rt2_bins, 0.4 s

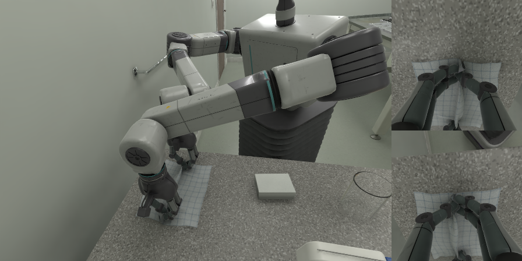R 616 101 890, 1 -1 -100, -69 72 -2, 0, tips 0 -6 145, 12 5 146, -12 4 146. L 740 221 890, 1 -1 -100, 69 -72 2, 0, tips 0 5 145, 12 -4 146, -12 -4 146. Camera 775 530 1354, -36 -72 -59, -85 51 -10

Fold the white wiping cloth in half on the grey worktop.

0 131 125 177 115 118 128 255 128 128 128 128 128 128 128 128 128 131 125 178 116 117 130 254 128 128 128 128 128 128 128 128 128
